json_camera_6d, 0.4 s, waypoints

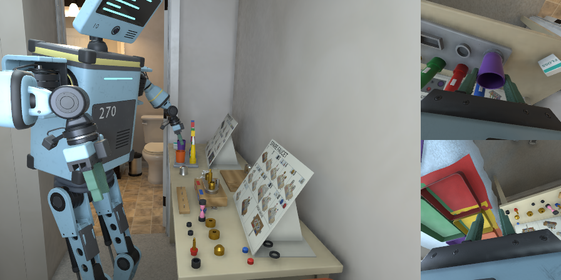R -249 117 660, 22 95 23, -4 -22 97, 33. L -183 12 1858, 30 92 26, -15 -22 96, 54. Base. Camera 1317, 4 -97 -22
{"right": {"position": [-0.249, 0.117, 0.660], "rotation": [-0.975, 0.221, 0.015, -0.036, -0.225, 0.974], "gripper": 0.033}, "left": {"position": [-0.183, 0.012, 1.858], "rotation": [-0.943, 0.325, -0.076, -0.155, -0.224, 0.962], "gripper": 0.054}, "base": [0.000, 0.000, 0.000]}

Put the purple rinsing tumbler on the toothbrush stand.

{"right": {"position": [-0.249, 0.117, 0.660], "rotation": [-0.975, 0.222, 0.014, -0.037, -0.225, 0.974], "gripper": 0.033}, "left": {"position": [-0.184, 0.019, 1.859], "rotation": [-0.941, 0.330, -0.073, -0.153, -0.224, 0.963], "gripper": 0.044}, "base": [0.000, 0.000, 0.000]}
